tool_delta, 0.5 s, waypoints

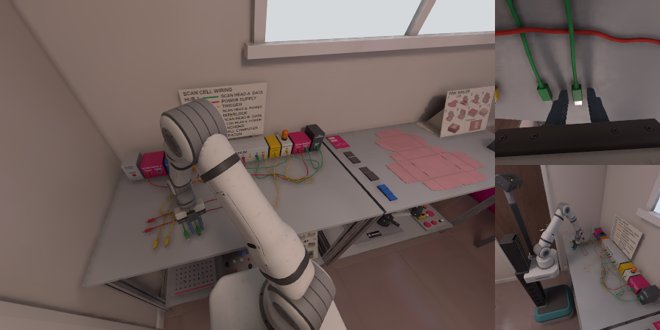R -210 707 343, 16 94 -31, 88 1 47, 28. Base. Camera 727, 0 70 72, 100 0 0

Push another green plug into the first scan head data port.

R501500504500500500472
